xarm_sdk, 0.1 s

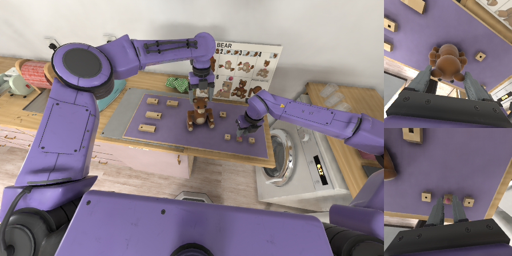R 457 -201 60, 0 1 -100, 26 -97 -1, 23. L 549 11 174, -13 -4 -99, 26 -97 0, 76. Base. Head 6 58. Camera 119 7 612, 53 5 -85, 10 -99 0
right.set_servo_cartesian([456.9, -201.4, 60.1, -179.7, -0.1, 14.9])
right.set_gripper_position(205)
left.set_servo_cartesian([549.0, 11.0, 174.3, 179.8, 7.8, 14.9])
left.set_gripper_position(691)
base.move(0.0, 0.0, 0.0)
head.move(5.8, 58.1)

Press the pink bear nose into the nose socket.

right.set_servo_cartesian([457.1, -201.6, 60.2, -179.7, -0.2, 15.0])
left.set_servo_cartesian([549.1, 10.9, 174.1, 179.7, 7.8, 15.0])
left.set_gripper_position(601)
base.move(0.1, 0.0, 0.0)
head.move(5.7, 58.0)
